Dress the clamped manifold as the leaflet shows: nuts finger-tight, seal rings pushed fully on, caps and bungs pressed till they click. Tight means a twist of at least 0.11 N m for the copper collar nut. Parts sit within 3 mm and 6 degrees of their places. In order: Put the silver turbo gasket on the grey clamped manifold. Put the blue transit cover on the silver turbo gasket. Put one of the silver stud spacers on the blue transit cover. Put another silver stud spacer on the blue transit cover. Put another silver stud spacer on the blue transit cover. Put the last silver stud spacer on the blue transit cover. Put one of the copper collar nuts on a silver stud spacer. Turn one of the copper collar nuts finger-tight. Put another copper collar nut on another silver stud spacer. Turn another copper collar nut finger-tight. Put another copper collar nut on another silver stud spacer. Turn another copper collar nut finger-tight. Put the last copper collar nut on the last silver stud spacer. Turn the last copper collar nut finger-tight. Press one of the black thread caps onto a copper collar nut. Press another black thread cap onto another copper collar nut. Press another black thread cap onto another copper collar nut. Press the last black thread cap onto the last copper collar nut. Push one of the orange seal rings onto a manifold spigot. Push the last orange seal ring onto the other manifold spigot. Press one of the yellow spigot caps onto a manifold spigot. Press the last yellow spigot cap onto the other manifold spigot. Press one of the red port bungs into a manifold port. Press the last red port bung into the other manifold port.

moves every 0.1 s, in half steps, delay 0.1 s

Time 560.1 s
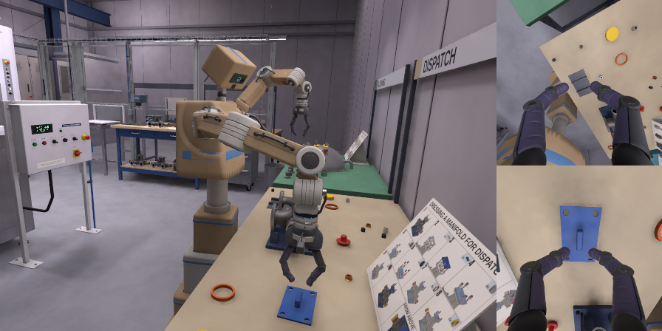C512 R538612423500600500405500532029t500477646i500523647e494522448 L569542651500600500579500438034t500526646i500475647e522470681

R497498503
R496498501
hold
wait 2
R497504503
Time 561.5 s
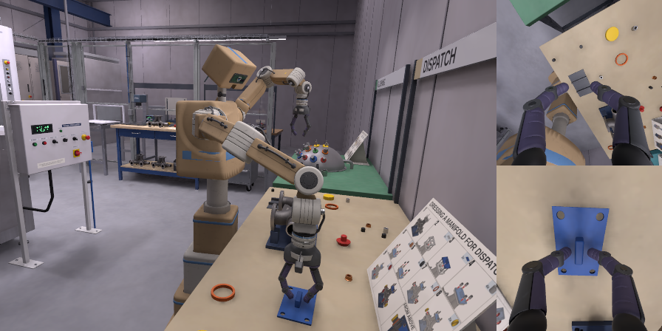C512 R538624423500600500405500532022t500481646i500520647e497529450 L569542651500600500579500438034t500526646i500475647e522470681

Rt500505500i500495500
Rt500505500i500495500
Rt500505500i500494500
Rt500501499i500498499
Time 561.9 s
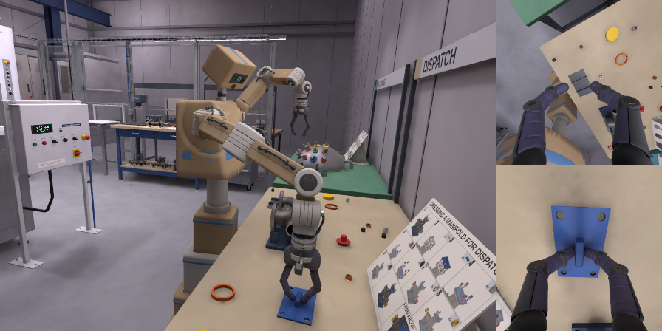C512 R538625423500600500405500532012t500486646i500514647e497529450 L569542651500600500579500438034t500526646i500475647e522470681

R497496503t500510495i500484492
Rt500520489i500471483
Rt500526486i500463477
Ri500465478
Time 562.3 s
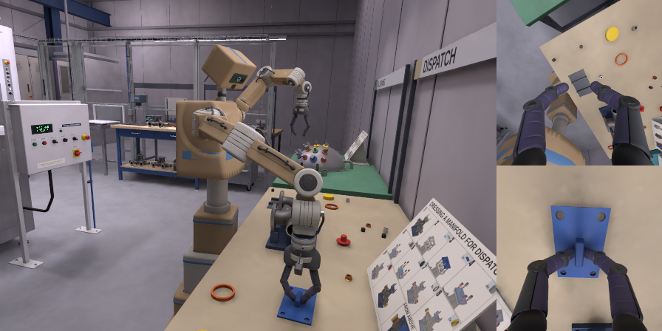C512 R538625423500600500405500532008t500488645i500512646e497529450 L569542651500600500579500438034t500526646i500475647e522470681

hold
Rt500524487
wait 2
R497494503
R498490504
R498482504
R498474504
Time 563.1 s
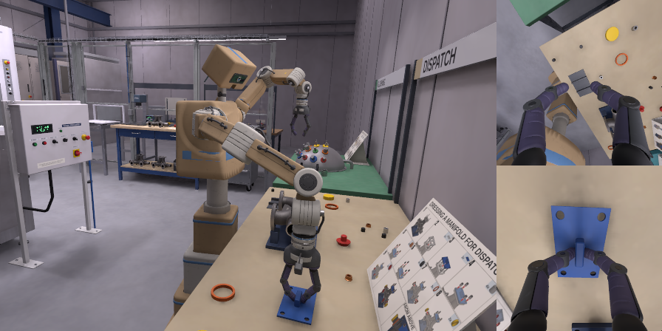C512 R538625423500600500405500532007t500488645i500512646e496529450 L569542651500600500579500438034t500526646i500475647e522470681

R497458503500504500500
R498442504500510500500
R506422508500528500500
R516404513500548500500
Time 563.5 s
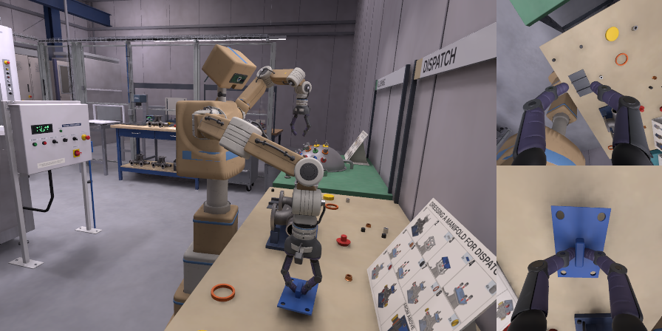C512 R538617423500600499406501535007t500488645i500512646e494524448 L569542651500600500579500438034t500526646i500475647e522470681

R523402522501564502500e524454514
R531402532501576502500e531444522
R534408539500582500500e532442526
R531414544500584500500e530448527
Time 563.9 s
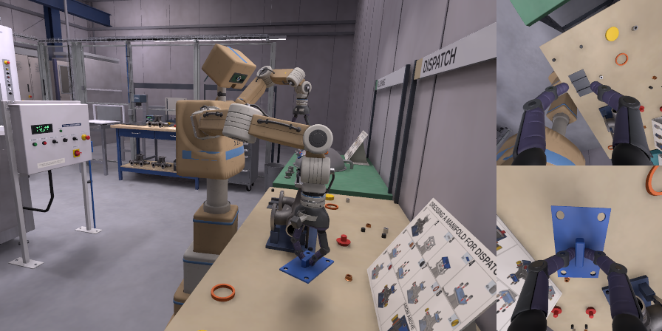C512 R543597426501600500431501572007t500488645i500512646e496514450 L569542651500600500579500438034t500526646i500475647e522470681

R526422551501584502500e530450530
R522428552501584502500e525450531
R519432554500584500500e518450529
R515436560500586500500e517450530
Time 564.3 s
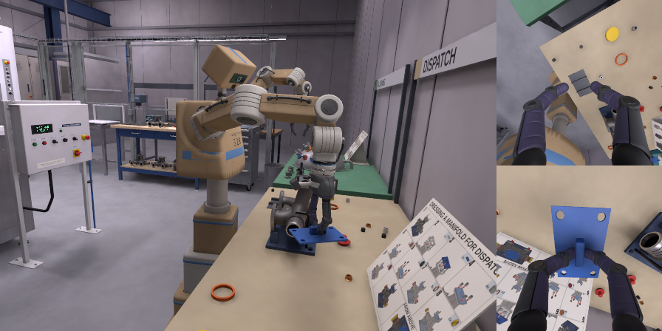C512 R550580436501600499487501599007t500488645i500512646e500503455 L569542651500600501579500438034t500526646i500475647e522470681

R512440562501586502500e514452533
R508440563501586502500e511454532
R506442567502584499500e504454530
R503444570502586499500e503456532
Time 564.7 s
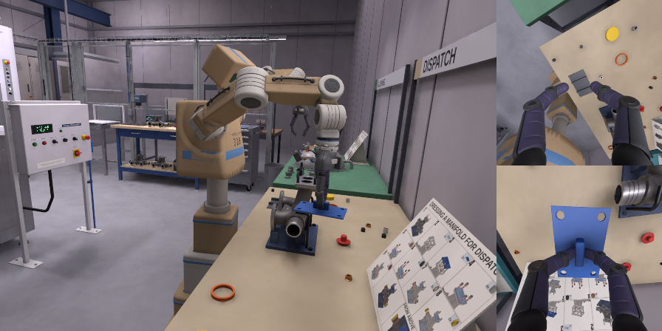C512 R553567449500600499549501587007t500488645i500512646e501492461 L569542651500600501579500438034t500526646i500475647e522469681

R498444574503586500500e504458533
R497444578501586502500e504460536
R492446582501582502500e498458535
R487444585502580499500e495458535
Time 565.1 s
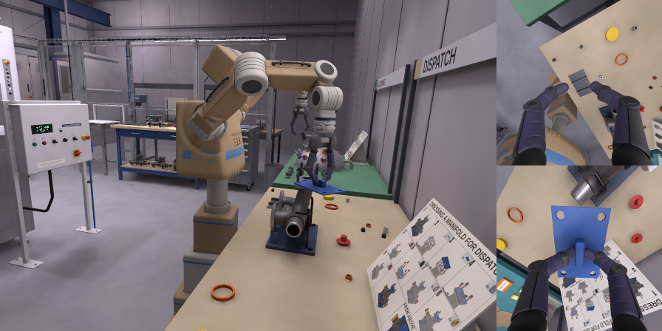C512 R554555464500600499591500541007t500488645i500512646e500482467 L569542651500600500579500438034t500526646i500475647e522470681

R485450582502570499500e494464533
R483458574503556500500e497472531
R484466560503542500500e497474528
R487474547501528502500e496478524
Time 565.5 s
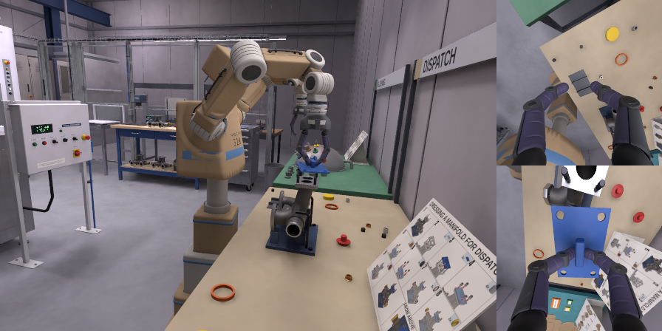C512 R551545482500600499599500490007t500488645i500512646e497474473 L569543651500600500579500438034t500526646i500475647e522470681

R490482532500518500500e498484520
R491490520502510499500e497490513
R495494509
hold
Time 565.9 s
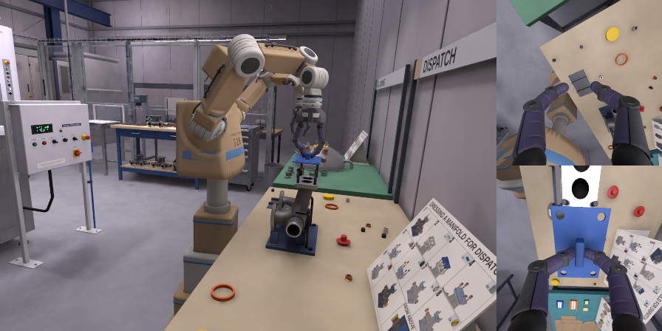C512 R549541489500600499597500475007t500488645i500512646e495470477 L569543651500600500579500438034t500526646i500475647e522470681

R497498500501500502500
hold
R497498500500500500500
R497496503
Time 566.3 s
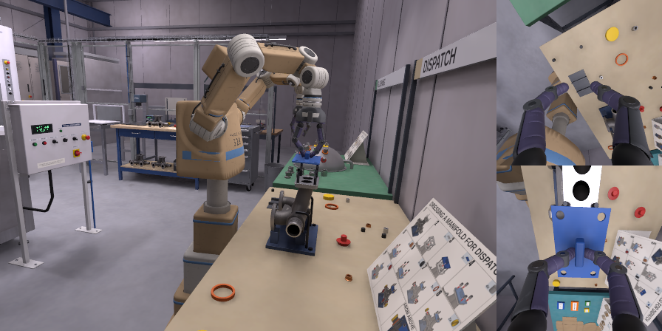C512 R549541489499600500597501474007t500488645i500512646e495470477 L569543651500600500579500438034t500526646i500475647e522470680

R499498511
R502502524
R510504544
R514506561499500498500
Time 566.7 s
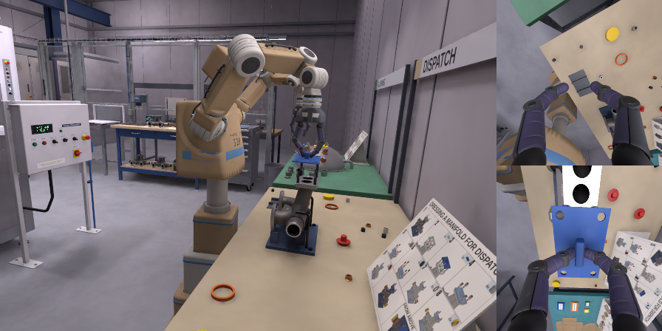C512 R550542492500600500597500474007t500488645i500512646e496470478 L569542651500600500579500438034t500526646i500475647e522470681

R514508571
R515508575
R516510577502500499500
R516510573e530502540
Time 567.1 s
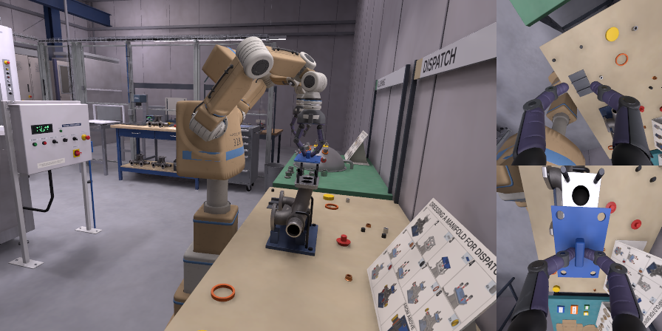C512 R554544506500600499597500474007t500488645i500512646e503470484 L569543651500600500579500438034t500526646i500475647e522470681

R513514557
R508520538502500499500
R502524519
R498522504
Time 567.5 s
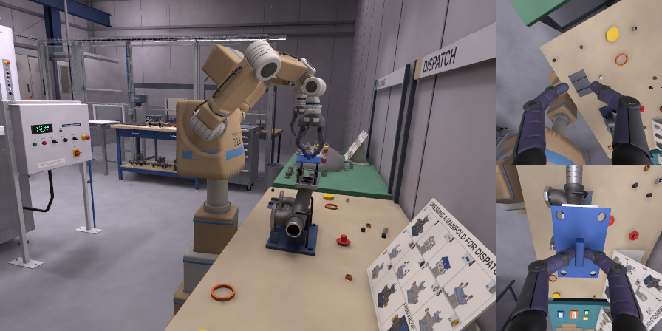C512 R557548519501600499597499474007t500488645i500512646e509471491 L569543651500600500579500438034t500526646i500475647e522470681

R496516498
R496510498
hold
hold
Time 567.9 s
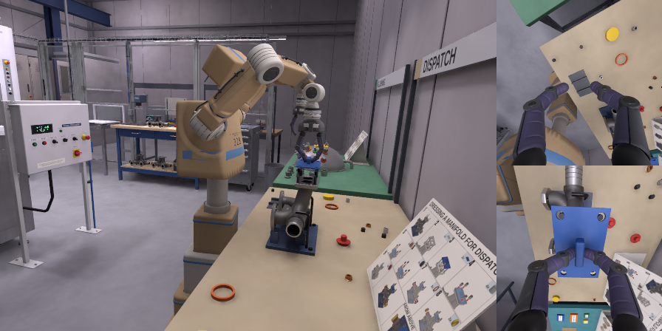C512 R557552520501600500597499474007t500488645i500512646e510474490 L569543651500600500579500438034t500526646i500475647e522470681

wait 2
R496498498
R496498495
R496498495
hold
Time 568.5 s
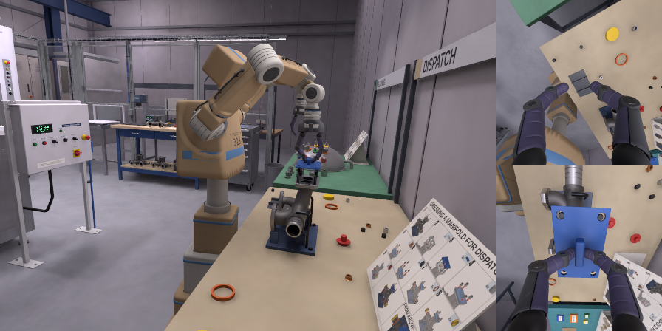C512 R557552520501600500597499474007t500488645i500512646e510474489 L569543651500600500579500438034t500526646i500475647e522470681

R496498498
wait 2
R497500500
R497502500
R497504500
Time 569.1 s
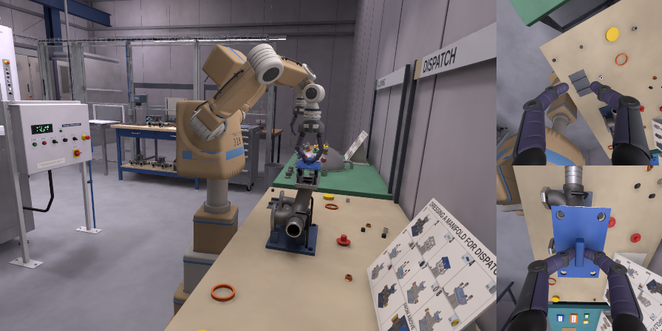C512 R557552519501600500597499474007t500488645i500512646e510474489 L569543651500600500579500438034t500526646i500475647e522470681

R497508500
R497510500
R497508500
R497508500
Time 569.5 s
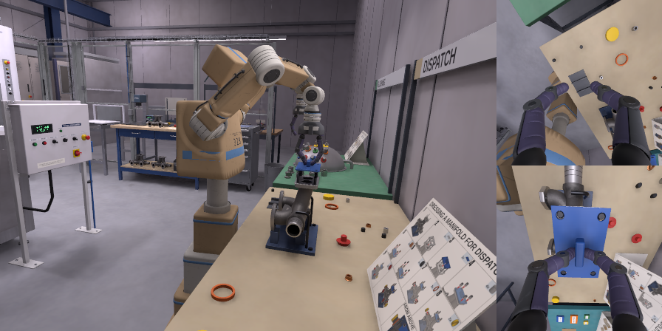C512 R557555519501600500597499474007t500488645i500512646e511475488 L569543651500600500579500438034t500526646i500475647e522470681

R497508500
R497508500
R497508500
R497508500
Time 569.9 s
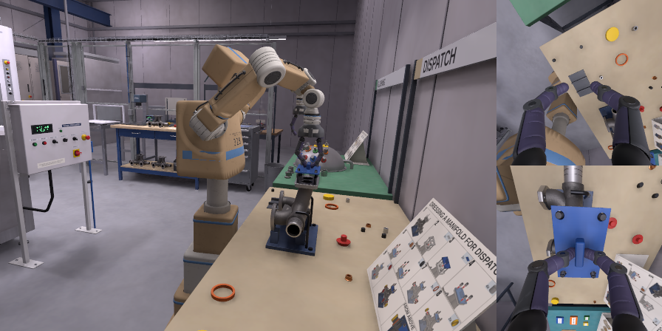C512 R557557519501600500597499474007t500488645i500512646e512476488 L569543651500600500579500438034t500526646i500475647e522470681

R496508498
R496508498
R497510500
R497510500
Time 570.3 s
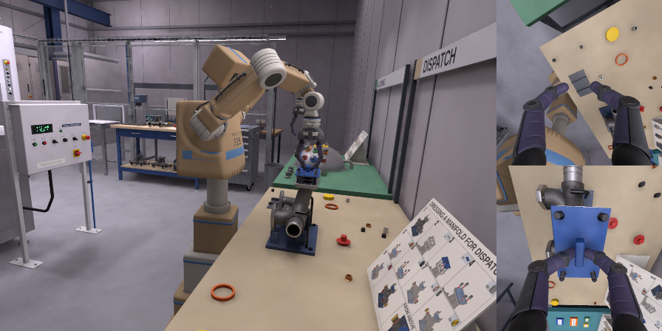C512 R557559519501600500597499474007t500488645i500512646e512477487 L569543651500600500579500438034t500526646i500475647e522470681

R497508500
R497508500
R497508500
R497508500
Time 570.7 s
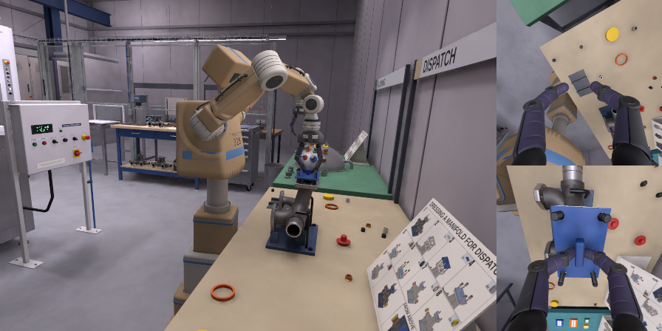C512 R557562519501600500597499474007t500488645i500512646e513479486 L569543651500600500579500438034t500526646i500475647e522470681

R497508500
R497508500
R496508501
R496508498
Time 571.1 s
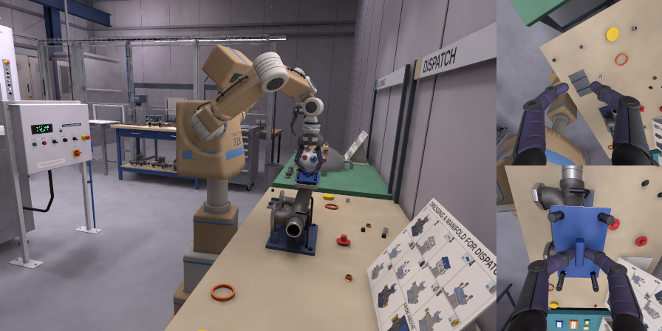C512 R557564519501600500597499474007t500488645i500512646e514480486 L569543651500600500579500438034t500526646i500475647e522470681

R496506498e507514496
R497504500e509514498
hold
R497500500
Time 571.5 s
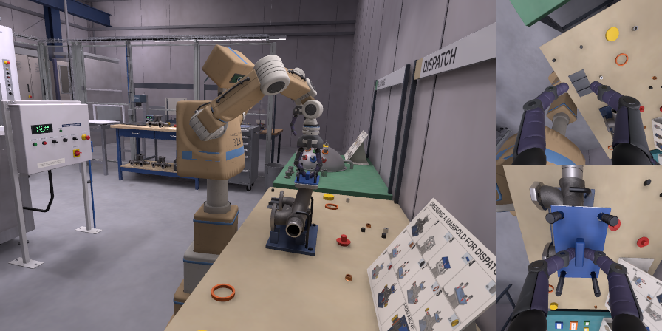C512 R557566519501600500597499474007t500488645i500512646e515482485 L569543651500600500579500438034t500526646i500475647e522470681

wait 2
Rt500515493i500477489
Rt500503499i500496499
Rt500498500i500501500
Rt500496500i500503500
Rt500494500i500505500
Rt500493500i500506500
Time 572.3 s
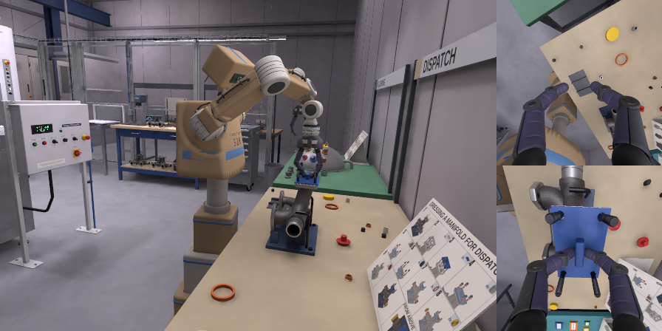C512 R557566519501600500597499474012t500486645i500514646e515482485 L569543651500600500579500438034t500526646i500475647e522470681

Rt500496500
hold
Ri500501500
hold
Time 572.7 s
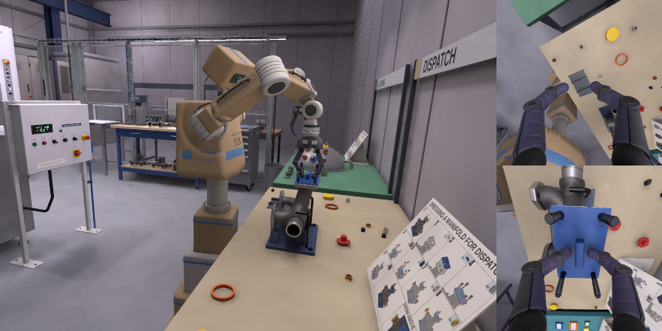C512 R557566519501600500597499474024t500480645i500520646e515483485 L569543651500600500579500438034t500526646i500475647e522470681

hold
R496494498 L497504497t500498499i500503499
R496488498 L498512491t500491498i500512497
R497478500 L499528486t500496499i500506499
R497464500 L498544481t500490497i500514495
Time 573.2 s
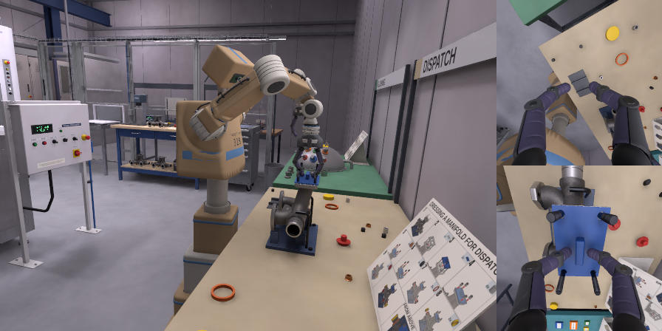C512 R557565519501600500597499474024t500480645i500520646e515482485 L569545650500600500579500438023t500521645i500481645e523470681

R497440500500494500500 L498564476t500503501i500495501
R496420498500486500500e473454527 L502578470i500494502
R495404494500474500500e459440539 L501592463t500505502
R492400484498462501500e457442543 L500598459t500502501
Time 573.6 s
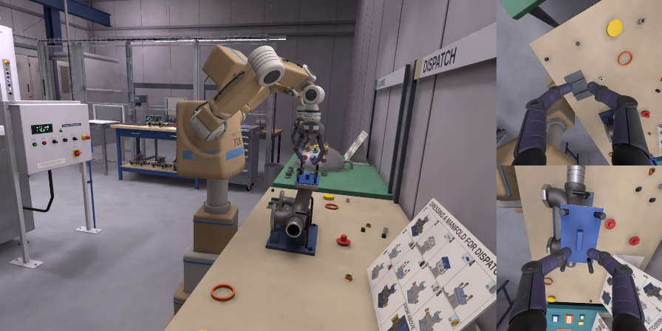C512 R557551519501600500598499481024t500480645i500520646e511475488 L570560644500600501579501439025t500522645i500480646e529477681

R485406463498454501500 L502602455
R479428442500454500500 L503600451e557568472
R472472422500454500500 L504598445499498498500e554570461
R470516413498458501500 L504594442
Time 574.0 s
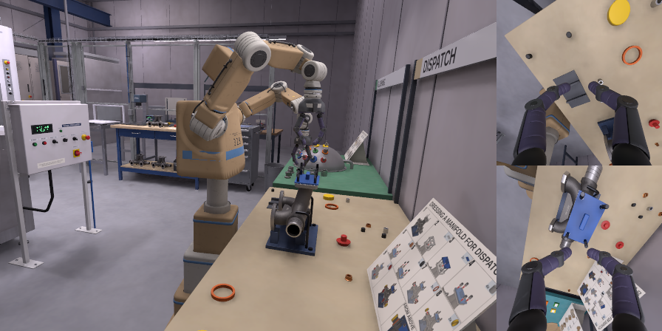C512 R554534510502600501599498514024t500480645i500520646e500465492 L571583635499600501579501439028t500523646i500478647e541488676

R474536423498466501500 L503590438
R479538442498476501500 L505586434
R484528464498486501500 L507576432
R489516480498494501500 L505562434
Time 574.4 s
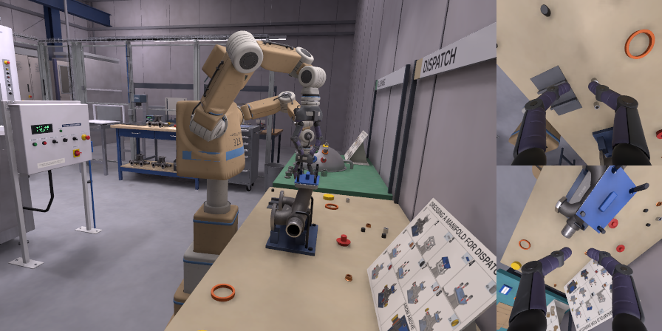C512 R549541494501600501593499537024t500480645i500520646e494467480 L572603621499600501579501439028t500523646i500478647e550502663

L505542439
R496500501 L502526449
L502516467
R497498503500498500500 L500512482
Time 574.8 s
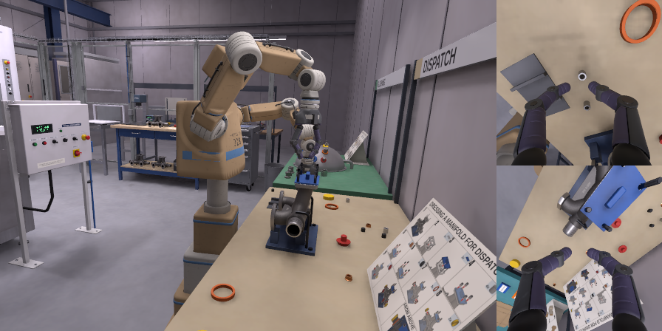C512 R548543492500600500592500538024t500480645i500520646e494468478 L574612608500600501579501439028t500523646i500478647e552511650

hold
hold
hold
hold
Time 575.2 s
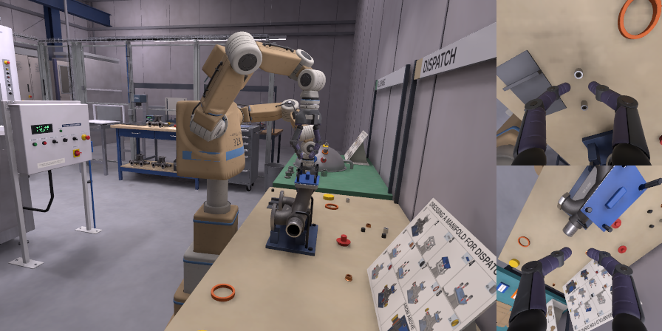C512 R548543492500600500592500539024t500480645i500520646e494468478 L574613607500600500579500439028t500523646i500478647e552513647

hold
R497496505 L500498503
R498496507 L501498504
hold
hold
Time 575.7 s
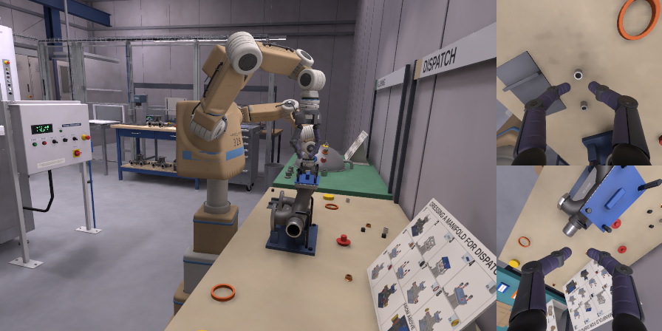C512 R549543493500600500592500539024t500480645i500520646e494468478 L574613607500600500579500439028t500523646i500478647e553513647

hold
L497504503
L497514503
L495530504
L495542504
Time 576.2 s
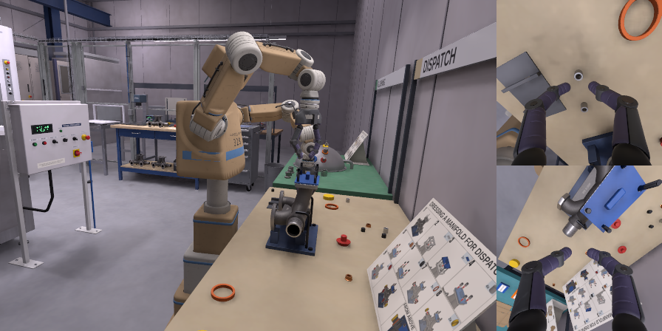C512 R549543493500600500592500539024t500480645i500520646e494468478 L574615607500600500579500439028t500523646i500478647e553514647

L498542504
L498536504499498498500t500495500i500505500
L497526503
L497514503t500495500i500505500
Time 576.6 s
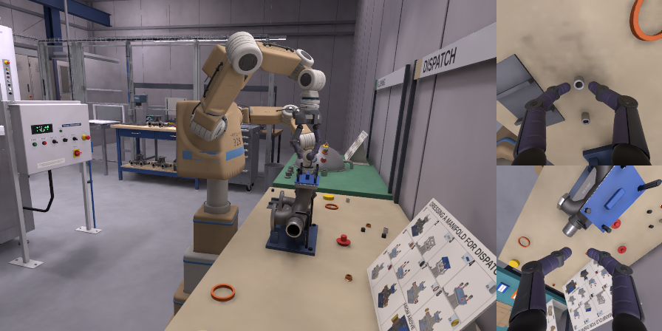C512 R549543493500600500592500539024t500480645i500520646e494468478 L574624607500600500580500440027t500522646i500479647e553520646

Lt500495500i500505500
Lt500495500i500505500
Lt500497500i500505500
Lt500497498i500505498
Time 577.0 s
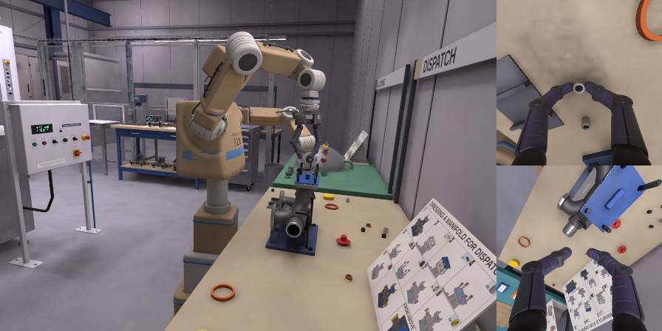C512 R549543493500600500592500539024t500480645i500520646e494468478 L574626607500600500580500440016t500516647i500484647e553522646

Lt500495497i500509496
hold
Lt500493498i500509497
L498494501
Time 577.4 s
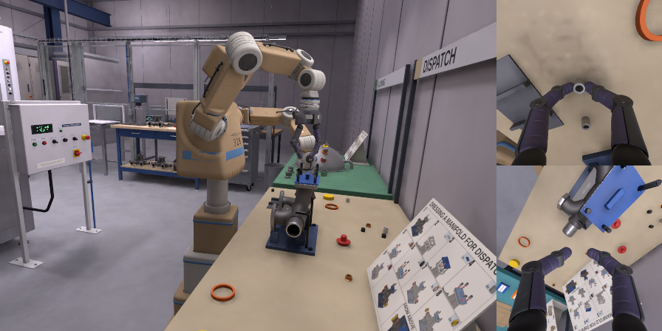C512 R549543493500600500592500539024t500480645i500520646e494468478 L574626607500600500580500440014t500516646i500485646e553522646

L498488501
L498476501
L497466503
L497448505500502500500
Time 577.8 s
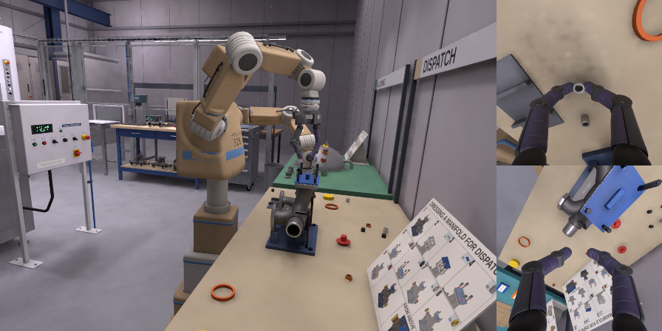C512 R549543493500600500592500539024t500480645i500520646e494468478 L574624607501600500580499440014t500515646i500485647e553520646

L498426507500504500500e495444509
L498410507500510500500
L498402510501514502500
L497396513500516503500
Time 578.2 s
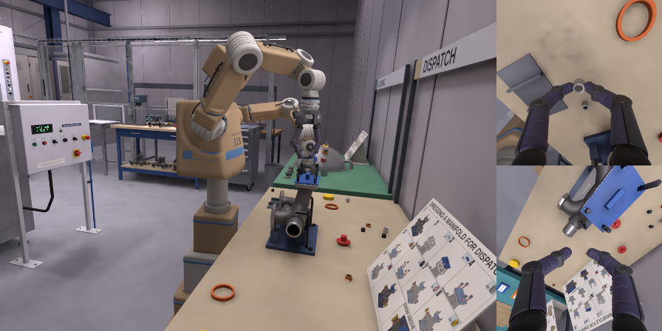C512 R549543493500600500592500539024t500480645i500520646e494468478 L574609608501600500578499437014t500515646i500485647e552509650

L499396514500518503500
L499394514501520502500
L499396514501522502500
L497394513500522500500
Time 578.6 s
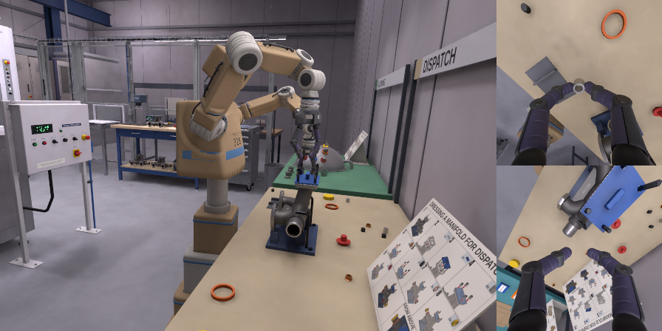C512 R549543493500600500592500539024t500480645i500520646e494468478 L574587611501600500569499427014t500515646i500485647e548494654

L497396513500522500500
L499396514501522502500
L499394514501522502500e457442486
L497398513501518502500e455446480
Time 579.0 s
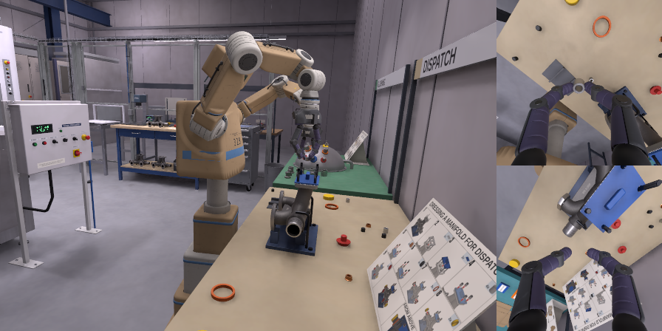C512 R549543493500600500592500539024t500480645i500520646e494468478 L574564613501600500555499417014t500515646i500485647e540481656

L497402513501516502500
L499416511501512502500
L498432510500508500500
L498454507500506500500
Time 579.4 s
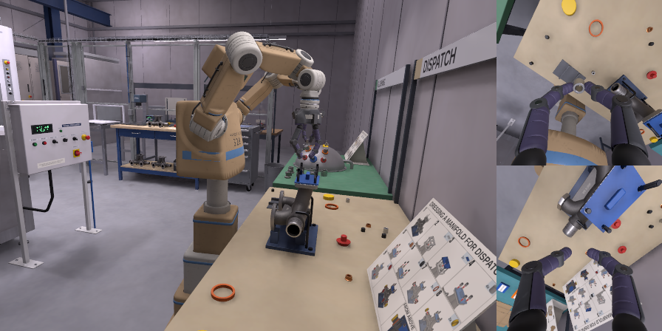C512 R548543493500600500592500539024t500480645i500520646e494468478 L574544615500600500545500411014t500515646i500485647e531470652

L497474505
L498486504
L497494503
hold
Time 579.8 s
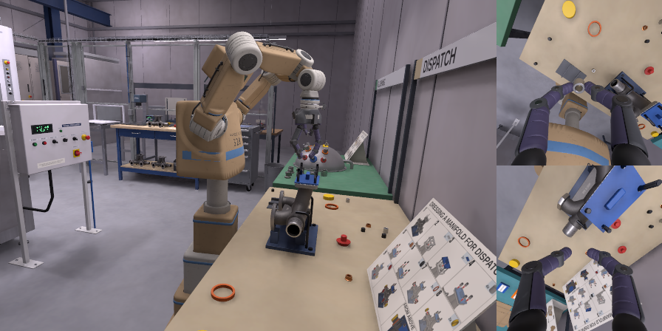C512 R549543493500600500592500539024t500480645i500520646e494468478 L574537616500600500542500409014t500515646i500485647e527467650

hold
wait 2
L495500504
hold
hold
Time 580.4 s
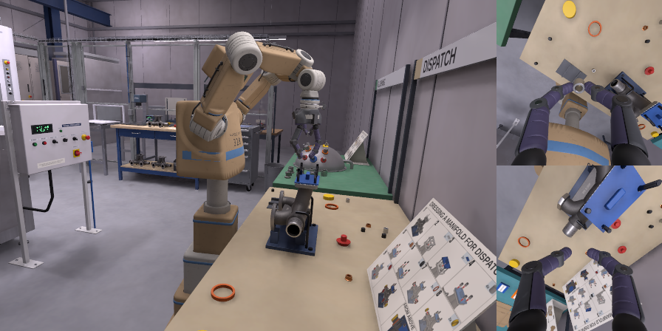C512 R549543493500600500592500539024t500480645i500520646e494468478 L574537616500600500542500409014t500515646i500485647e527467650

hold
B500499497
B501499488
B501498477
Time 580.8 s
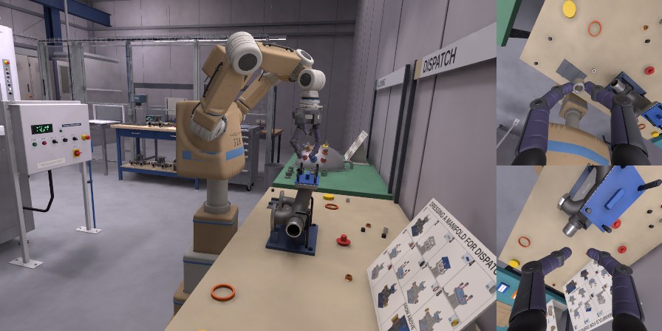C512 R548543493500600500592500539024t500480645i500520646e494468478 L574537616500600500542500409014t500515646i500485647e528467650

B501497464
B501496454
B501495444
B501494435
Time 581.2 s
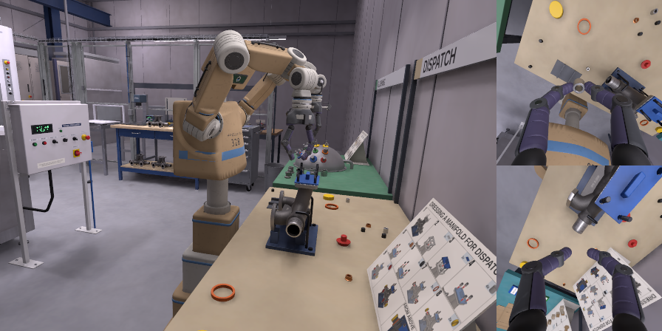C512 R539543484500600500596500529024t500480645i500520646e483468475 L577537604500600500533500406014t500515646i500485647e534467642

B502493429
B502493426
B502493423
B502492422
